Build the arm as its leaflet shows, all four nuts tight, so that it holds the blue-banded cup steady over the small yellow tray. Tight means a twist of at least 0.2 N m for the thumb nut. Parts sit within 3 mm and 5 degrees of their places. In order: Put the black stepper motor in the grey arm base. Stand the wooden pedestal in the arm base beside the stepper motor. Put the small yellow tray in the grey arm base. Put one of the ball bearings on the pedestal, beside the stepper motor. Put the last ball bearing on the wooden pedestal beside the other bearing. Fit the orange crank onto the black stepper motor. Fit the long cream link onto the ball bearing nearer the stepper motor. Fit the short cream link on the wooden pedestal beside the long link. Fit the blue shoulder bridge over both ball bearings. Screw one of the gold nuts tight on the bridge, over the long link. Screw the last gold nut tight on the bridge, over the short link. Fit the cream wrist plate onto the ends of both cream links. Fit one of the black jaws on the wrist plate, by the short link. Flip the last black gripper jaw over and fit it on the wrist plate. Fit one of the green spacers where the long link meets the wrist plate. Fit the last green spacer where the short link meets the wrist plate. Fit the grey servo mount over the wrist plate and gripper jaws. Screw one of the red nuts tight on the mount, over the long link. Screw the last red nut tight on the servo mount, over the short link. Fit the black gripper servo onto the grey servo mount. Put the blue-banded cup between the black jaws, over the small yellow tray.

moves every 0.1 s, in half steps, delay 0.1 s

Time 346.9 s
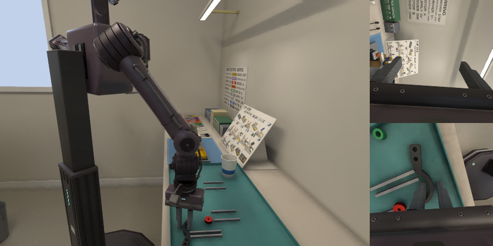C515 R505621385500600500402500522021e463489383 L421527612600500505500400500110e314469576

hold
R499500498500500500493
R500500500
hold
R500500500500500500493
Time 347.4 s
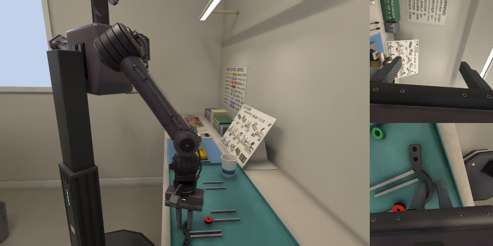C515 R505621385500600500402500521017e464489383 L421527613600500505500400500110e314469576

R499500498500500500495
R499498498500500500497
hold
R498500501500500500497
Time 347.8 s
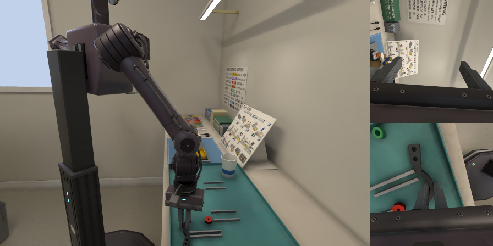C515 R505621385500600500402500521009e464489383 L421527613600500505500400500110e314469576

hold
R500500500
hold
hold
R499484498 L512506480500506503460
